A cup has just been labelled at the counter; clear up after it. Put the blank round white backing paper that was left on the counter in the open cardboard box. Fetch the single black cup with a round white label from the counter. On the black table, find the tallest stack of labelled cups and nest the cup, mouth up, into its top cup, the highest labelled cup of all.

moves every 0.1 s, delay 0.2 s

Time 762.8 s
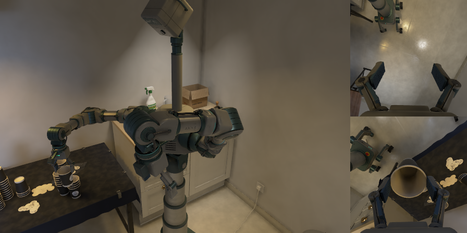C525 R349699515500600500400500502073e370654594 L486620387517597518574500433096e539587425

R475500547
R475499547
R475500548
R474500548
R475501547
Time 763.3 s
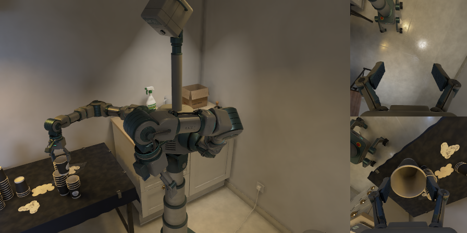C525 R333700541500600500400500502073e377649609 L486620387517597518574500433096e539587425

R475501546
R475501546
R475502546
R475503547
R476503546
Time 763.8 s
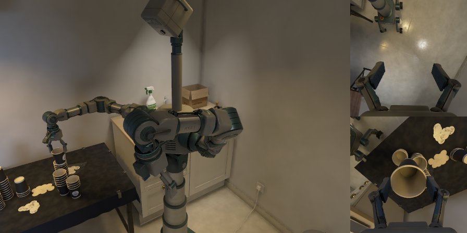C525 R316702568501600500400501502073e381647616 L486620387517597518574500433096e539587425

R479503540
R483503532
R489502521
R494500513
R498498505
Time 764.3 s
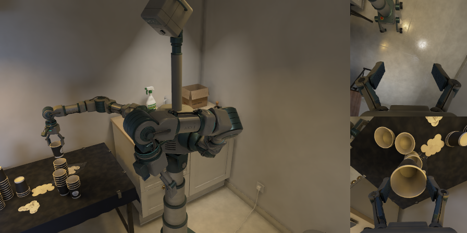C525 R304705588501600499400501502073e380648614 L486620387517597518574500433096e539587425

hold
R502498499
hold
hold
hold
